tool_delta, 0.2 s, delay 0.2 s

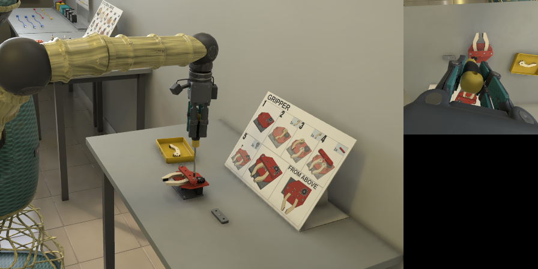R 22 530 1218, 0 100 0, -15 0 99, 31. Base. Camera 769, 3 41 91, 100 -7 0

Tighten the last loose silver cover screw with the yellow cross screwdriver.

R500497500500500400469 B500500500
